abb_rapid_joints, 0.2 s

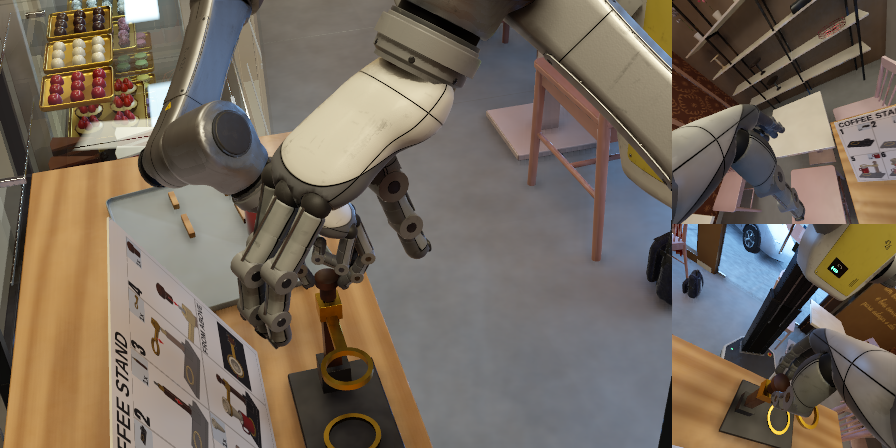R joints 84 69 -101 98 -47 78 60, 473 -245 194, 0 0 -100, -86 50 0, 25, tips 15 29 134, 26 70 135, 7 70 134, -11 47 60. L joints 88 44 -43 106 66 -109 69, 663 94 506, 0 0 -100, -100 0 0, 104, tips 9 10 133, 25 -112 135, 7 -113 135, -11 -113 131. Torso joints 833. Base. Camera 922 519 899, -42 -69 -58, -83 56 -7
T_ROB_R: MoveAbsJ [84.4,68.9,-100.9,97.6,-46.9,78.3,60.2], vmax, fine, tool0;
T_ROB_R: g_MoveTo 24.8;
T_ROB_R: Set_thumb [15.0,29.1,133.9];
T_ROB_R: Set_index [26.2,69.8,135.2];
T_ROB_R: Set_middle [6.8,70.3,134.3];
T_ROB_R: Set_ring [-11.2,47.1,59.9];
T_ROB_L: MoveAbsJ [88.2,43.5,-43.2,105.5,65.9,-108.7,69.1], vmax, fine, tool0;
T_ROB_L: g_MoveTo 103.7;
T_ROB_L: Set_thumb [8.8,9.9,133.1];
T_ROB_L: Set_index [24.9,-112.5,134.8];
T_ROB_L: Set_middle [6.5,-112.5,135.3];
T_ROB_L: Set_ring [-11.3,-113.2,131.3];
Set_torso [832.7];
Set_base [0.0,0.0,0.0];

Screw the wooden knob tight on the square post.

T_ROB_R: MoveAbsJ [84.7,67.7,-100.8,96.9,-48.0,80.8,57.0], vmax, fine, tool0;
T_ROB_R: g_MoveTo 26.1;
T_ROB_R: Set_thumb [15.2,28.9,133.8];
T_ROB_R: Set_index [26.1,70.1,135.7];
T_ROB_R: Set_middle [6.9,70.8,134.8];
T_ROB_R: Set_ring [-11.2,47.2,59.9];
